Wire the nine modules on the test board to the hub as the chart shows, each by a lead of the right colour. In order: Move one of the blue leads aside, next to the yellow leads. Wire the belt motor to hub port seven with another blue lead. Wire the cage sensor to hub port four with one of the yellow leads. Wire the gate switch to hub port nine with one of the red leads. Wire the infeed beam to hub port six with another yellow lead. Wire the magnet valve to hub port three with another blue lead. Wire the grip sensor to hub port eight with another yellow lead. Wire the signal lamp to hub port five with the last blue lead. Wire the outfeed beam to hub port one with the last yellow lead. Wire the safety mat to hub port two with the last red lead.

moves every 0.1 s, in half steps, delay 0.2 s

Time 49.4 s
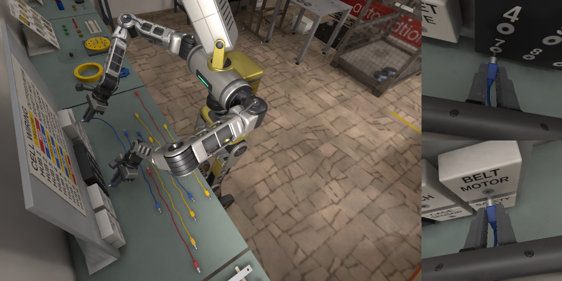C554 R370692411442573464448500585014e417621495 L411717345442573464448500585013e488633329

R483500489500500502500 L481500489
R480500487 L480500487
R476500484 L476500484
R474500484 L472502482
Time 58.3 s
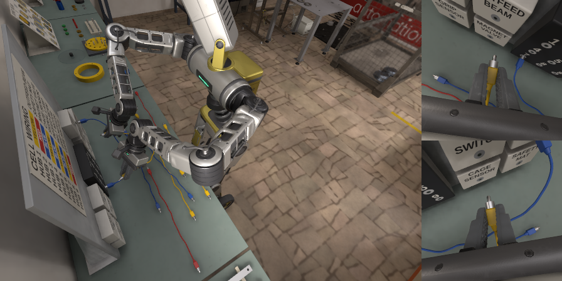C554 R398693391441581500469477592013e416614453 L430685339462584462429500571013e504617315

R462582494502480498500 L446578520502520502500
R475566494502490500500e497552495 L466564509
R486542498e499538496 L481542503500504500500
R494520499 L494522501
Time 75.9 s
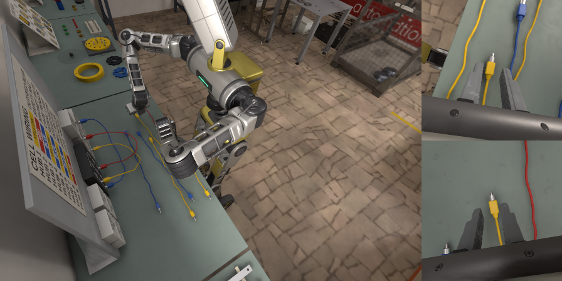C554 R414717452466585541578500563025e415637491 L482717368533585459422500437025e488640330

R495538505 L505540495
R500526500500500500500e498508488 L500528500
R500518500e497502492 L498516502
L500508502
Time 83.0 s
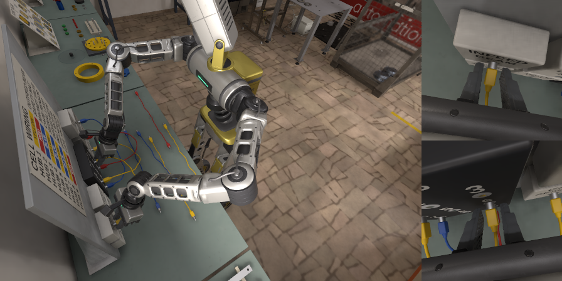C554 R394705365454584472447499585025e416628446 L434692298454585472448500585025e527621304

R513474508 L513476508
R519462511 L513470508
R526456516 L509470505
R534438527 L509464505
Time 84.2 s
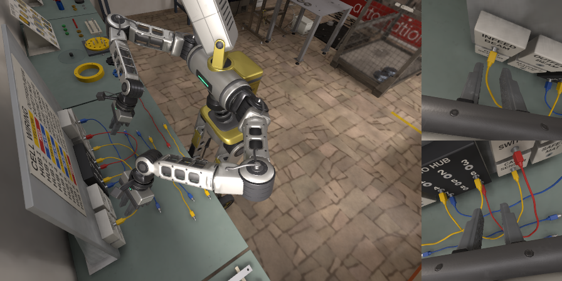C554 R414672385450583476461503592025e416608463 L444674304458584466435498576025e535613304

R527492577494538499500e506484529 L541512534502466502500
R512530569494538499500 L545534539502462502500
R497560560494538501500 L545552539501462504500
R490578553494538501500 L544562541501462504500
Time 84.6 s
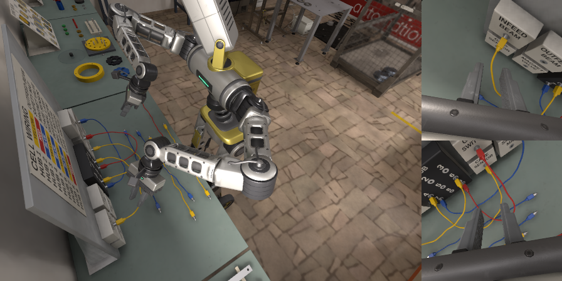C554 R422664402445582485485508599025e417602471 L452673311465584458419496558025e535612305

R490582551494540499500 L544562545504462503500e459520504
R491582549494538499500 L546560547504462503500e454520507
R491584547492538501500 L542562547501462504500
R486588540492538501500 L530568541501462504500
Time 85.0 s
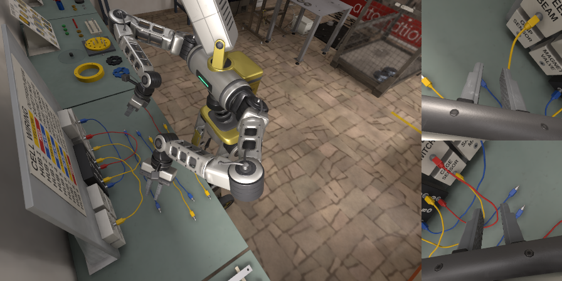C554 R421679414443582497514513598025e415610472 L462685320476583450406493533025e528616305

R477592533494536501500 L515574533504464503500
R463596519494534499500 L491584517504466503500
R457592504494528499500 L471586502502470502500
R460572494496516499500 L467570493502482502500
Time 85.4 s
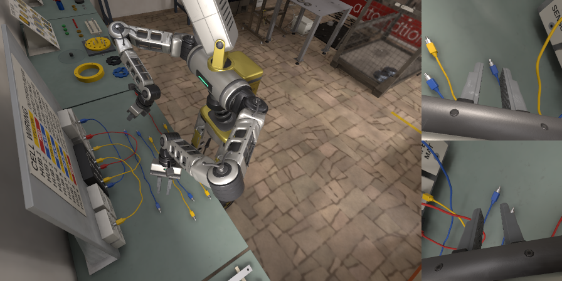C554 R417699423443582509540518590025e412623472 L469700329488584447401490505025e517624308

R469548491498506500500e500518488 L471548492
R483522493 L485524494
R496506497
L500500500500500500500
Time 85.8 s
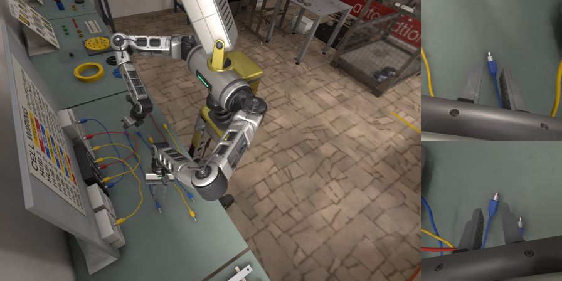C554 R409715423445582515553520583025e412632470 L462715328495584446401488490025e508634312

hold
R496504499500500500504 L498504498500500500504
R484522500 L496522485
R476542500 L494540473500502500500
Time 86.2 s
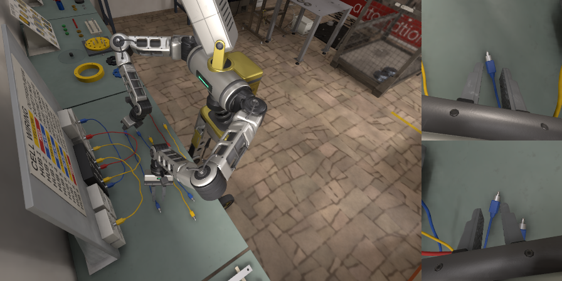C554 R408716423445582515553520583025e412632470 L462716328495584446401488491025e508635312

R482546501 L495544477e497514504
R492538501 L499538490
R500526500 L500526500
R502518500 L502518502
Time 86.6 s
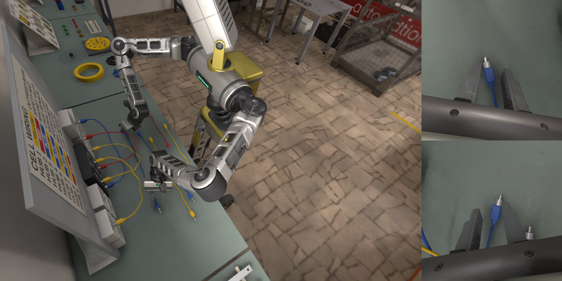C554 R404723423445582515553520582029e412636469 L461723324495584446401489491029e508638312

R500508500 L500508500
hold
hold
L500500500500500500471
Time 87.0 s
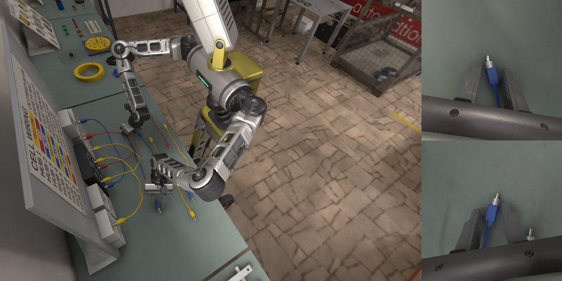C554 R404727423445582515553520583029e413638468 L461727324495584446401488491029e507640313

hold
hold
L500500500
R500500500498500500471
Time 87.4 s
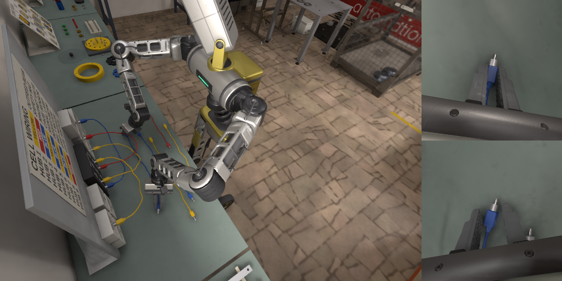C554 R404727423445582515553520583029e413638468 L461727324495584446401488492013e507640313

L497498504
R500502500500500500500 L497498506
L497498504
hold
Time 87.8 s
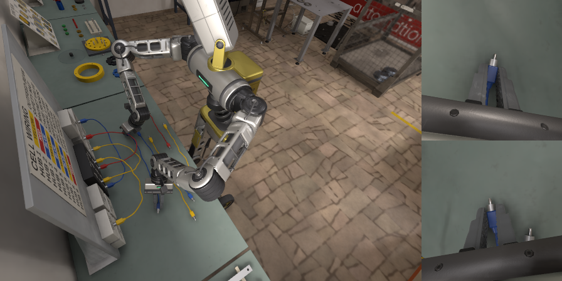C554 R404726423445582514553521582014e413638468 L461727324495584446401488492013e507640313

hold
R507486505 L507482505
R519464511 L517460511
R529430512 L526430516
R536408513500498500500 L534410519500502498500
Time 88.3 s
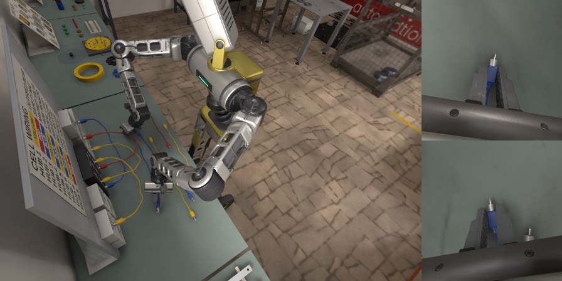C554 R405726423445582515553520582014e412637469 L461726325495584446401488492013e507639313

R535398511502490500500 L532400517497510495500
R533396507506482499500 L526398514495518493500
R531394498506476499500 L523398511495524493500
R527394492506474499500 L517398509495526491500
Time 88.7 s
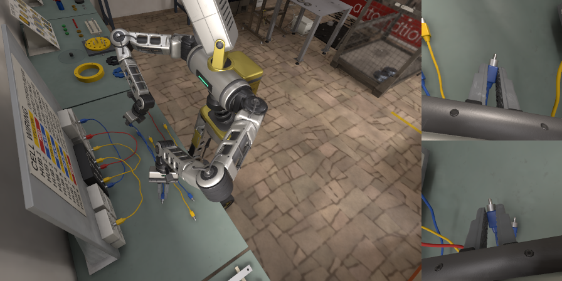C554 R412707426444582512550521584014e412628475 L467708329493584446401489495013e513629309

R522398485506470499500e516434513 L507400505494528489500
R516408474508468499500 L493408503494532489500
R504434460508466497500 L473428494492534489500
R491462448508464497500 L453452487492534489500e501464508
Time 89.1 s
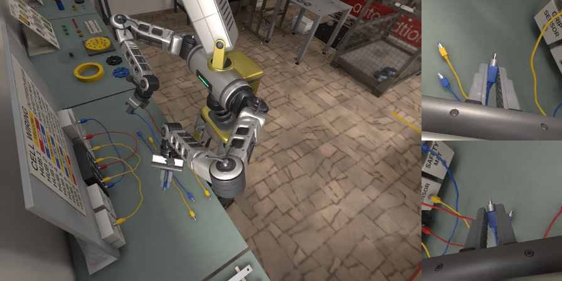C554 R418685424443582505532517593014e414614480 L471685331488582445401495515013e519616308

R483484439507462497500 L438470483494536489500
R480494432506462499500 L430480484493536491500
R480496428506464499500 L427486485493536491500
R479496424506464499500 L425492489491536491500
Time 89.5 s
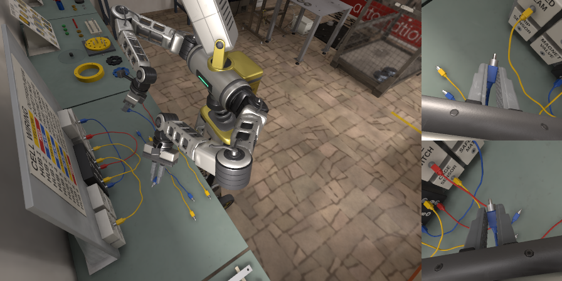C554 R417675414445583495506510599014e416607478 L462674329480581445409505540013e521608309

R477500420507462497500 L426510493492536489500
R476506416507462497500 L430534496494536489500
R474514413506464499500 L436564497493536491500
R473522411504468499500 L443586500495534491500
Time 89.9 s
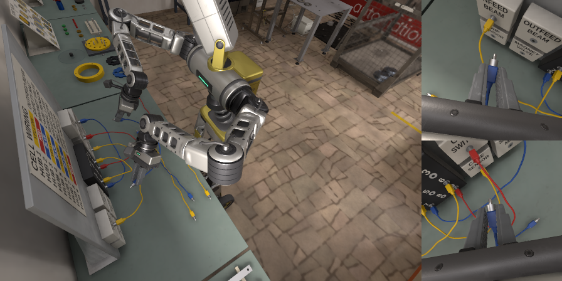C554 R413674397449585485479505598014e415607470 L446673326472580446423515562013e515608312

R474530419504470499500 L453600501495530491500
R472536429504472499500 L459604502495526493500
R470544443502482500500e502526458 L468606499497518495500
R470550455500492500500e504526462 L477604495498510498500
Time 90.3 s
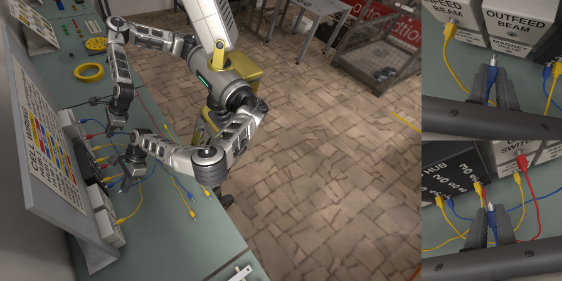C554 R407679379455586477456501590014e415611459 L433689326466580451442523578013e506617314

R476544472e502524474 L485586494
R482532485e500520486 L492560497
R491518495e499516492 L498530500
R498508500500500500500e500504498
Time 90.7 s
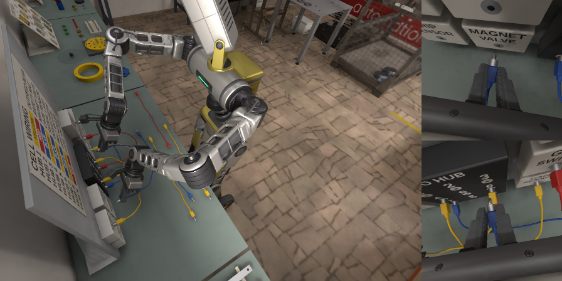C554 R401688369458587474448500585014e416617451 L427710325463580452450526583013e500629317

Re500500502
hold
hold
R490500497503500496500 L493502495503498496500
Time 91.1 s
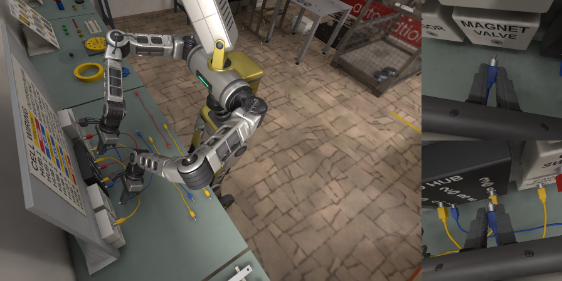C554 R400690368458587474448500585014e416619450 L427714325463580453450526583013e499631318

R483498491503500494500 L487502490505498493500
R481500489503500496500 L483500489
R483500491 L483500491
R487500492 L485500492
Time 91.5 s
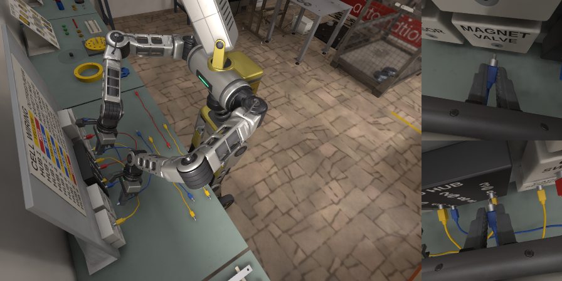C554 R398690367460588475448500585014e416619449 L426714323466582454450526583013e498631319

R487500492 L487500492
R485500490 L485500492
R483500491 L481500489
R481500489 L480500487
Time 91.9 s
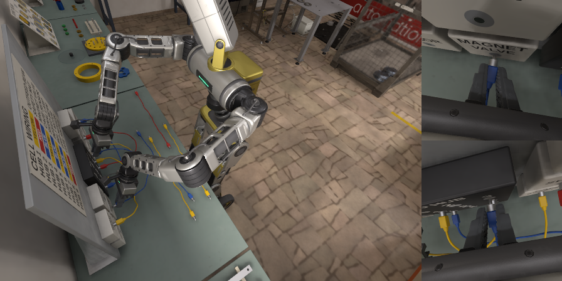C554 R395690365460588476448500585014e416620447 L423714322466582454450526583013e497632320

R477500489 L478500487
hold
hold
hold
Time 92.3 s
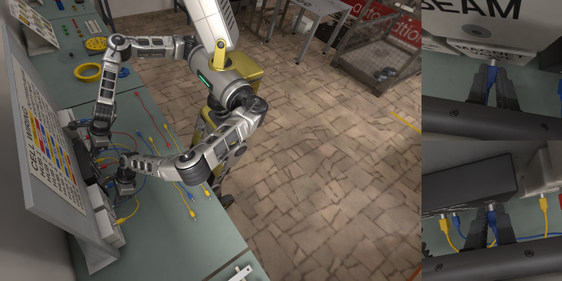C554 R394690364461589477448500585014e417621446 L421714321467583454450526583013e496632321

hold
L483500489
L485500492
R492500497 L491500495
R496500499497500504512 L498500498499500504512
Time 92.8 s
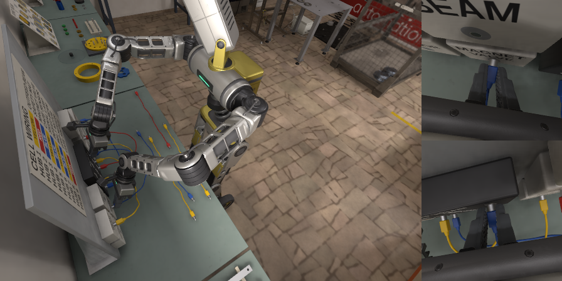C554 R393690364461589476448500585014e417621446 L421714321468583454450526583013e496632321

R498500500 L500500500
hold
hold
R502498502 L502498500
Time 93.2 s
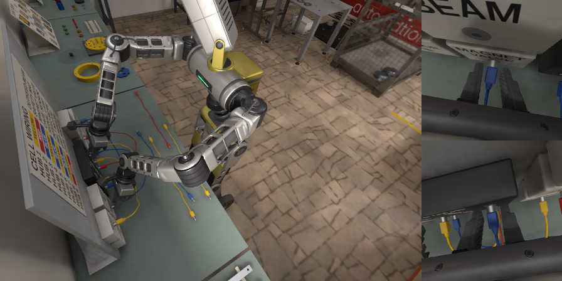C554 R393690364460588475448500585026e416621447 L421714321466582454449525582025e496632320

R505486505 L505488507
R511472508 L508474513
R511462506e499486508 L508464513e505470497
R509454505e502470510 L509454507
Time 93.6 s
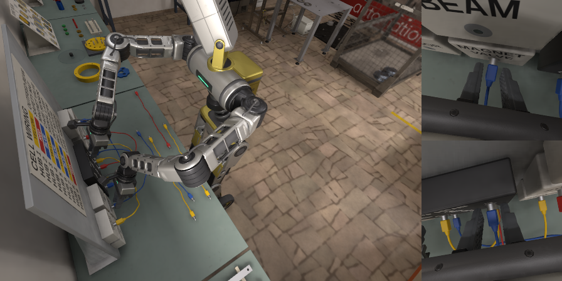C554 R394688365460588475448500585026e416620447 L422712322466582454449525583025e497631320

R512434512e504456517 L517432509
R521416521500504500500 L527410512500498500500
R527412534500514500500 L540400514498488502500
R532420543502522500500 L551402514497478504500
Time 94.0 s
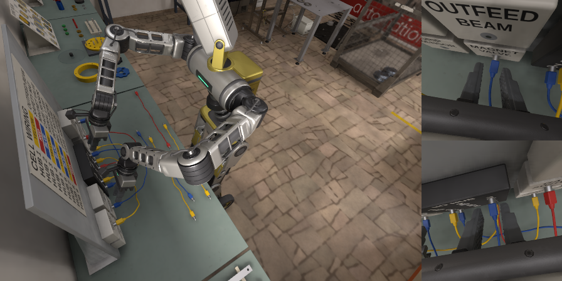C554 R397676367459588475448500585026e417613450 L425700324466582454449525582025e499624318

R537428550502528500500 L559408513499472504500
R540436555500530500500 L567414514499470506500
R543450563500532502500 L575424513497468506500
R547468568502536502500 L579440512497464506500
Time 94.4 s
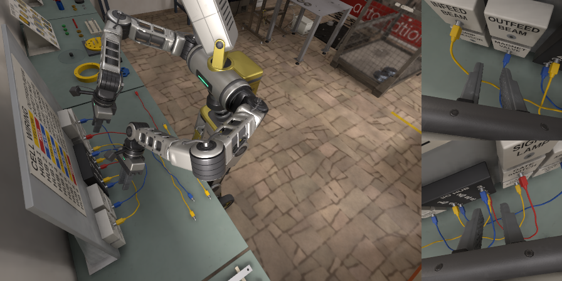C554 R404659377455588483463500593026e418603456 L437679327471581448436524573025e506611316

R549502568502538500500 L581472510499462506500
R547534566502540500500 L580504508499462506500
R543560563502540500500e498502498 L576532505497460506500
R542574561502538502500 L574548505497460508500
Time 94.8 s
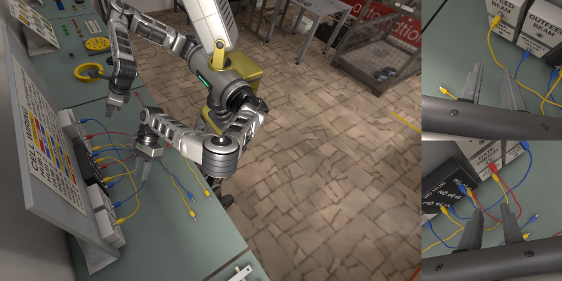C554 R414655391451587495489499599026e420596462 L454669330481579441418521554025e512605314

R544578559502538502500 L572552507499462508500
R546576559500538500500 L572552507499462506500e492524497
R546574557500538500500 L572554509499462506500e493528495
R546576555502540502500 L571554513497462508500
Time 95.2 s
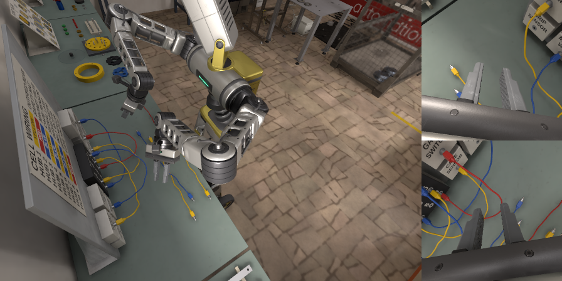C554 R424671404451586510517499598026e419599460 L470679331495577437405516528025e512609312

R549574552502540502500 L571554514497462508500
R549572550500538500500 L569556514499462508500
R549572550500538500500 L568556518499462508500
R551572550500538502500e497550467 L568556520499462506500
